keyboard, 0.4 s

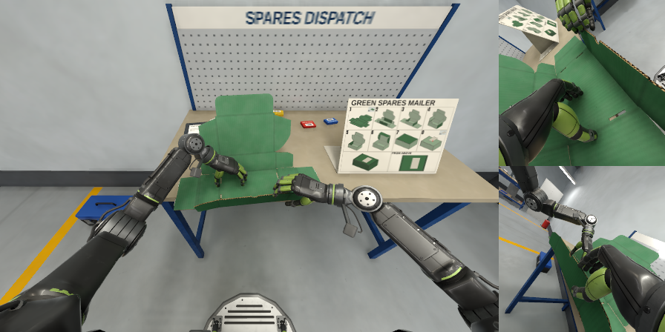R 108 459 309, -55 80 23, -74 -60 31, 41, tips 14 19 125, 21 74 126, 4 75 125, -13 75 122, -28 77 109. L -76 516 418, 1 100 2, -99 1 -10, 83, tips 16 2 124, 21 -95 126, 4 -97 125, -12 -97 122, -27 -98 106. Base. Head 0 45. Camera 532, 0 71 71, 100 0 0

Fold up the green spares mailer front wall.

R> d68 f3 w13 e2
